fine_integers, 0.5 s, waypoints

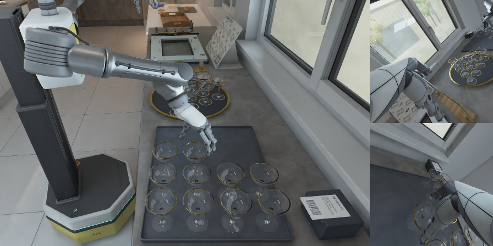R 481 -611 143, 0 0 -100, 58 -81 0, 104, tips 9 -10 133, 25 111 135, 7 112 135, -11 113 131. L 517 347 385, 23 -21 -95, -71 63 -31, 104, tips 9 10 133, 25 -112 135, 6 -113 135, -11 -113 131. Base. Camera 227 -1237 704, 26 77 -58, 95 -32 0
48076,-61063,14315,-29870,-9615,45,10370,872,-1027,13295,2517,11091,13537,677,11229,13547,-1124,11326,13141,51714,34654,38465,-12192,27223,-4341,10370,877,990,13310,2487,-11246,13485,648,-11257,13531,-1134,-11320,13130,0,0,0

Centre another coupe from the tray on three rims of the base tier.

47943,-61163,11368,-29897,-9609,6,10370,885,-1036,13323,2521,11198,13500,670,11228,13538,-1121,11343,13137,51684,34648,38470,-12195,27225,-4349,10370,877,988,13310,2492,-11248,13484,654,-11253,13532,-1134,-11319,13130,8,6,3
